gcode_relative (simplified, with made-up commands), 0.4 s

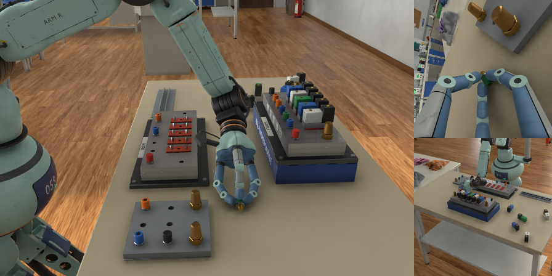R 495 -182 845, -5 -88 -48, 2 48 -88, 12, tips 0 -12 145, 14 6 146, -14 7 146. Base. Camera 381 -812 1294, 7 89 -44, 100 -9 -2

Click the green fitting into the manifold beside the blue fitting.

G91 G1 X0.0 Y0.0 Z28.8 A0.0 B0.0 C0.0 S0.0
